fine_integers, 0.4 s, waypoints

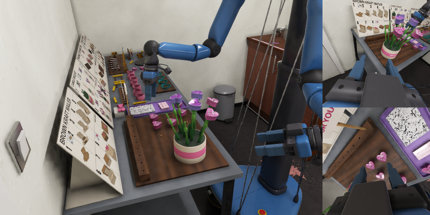R 588 -179 152, 16 14 -98, -62 -76 -21, 57. L 438 391 205, 66 -66 -36, -71 -71 0, 57. Base. Camera 899 829 660, -30 -83 -48, -93 37 -6
58833,-17875,15240,-27785,9900,-1550,5694,43775,39084,20453,21078,-8677,14504,5673,0,0,0

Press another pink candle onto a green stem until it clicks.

58650,-16763,13156,-27170,16197,-1701,5694,43766,39074,20463,21079,-8679,14504,5673,-4,-1,-1
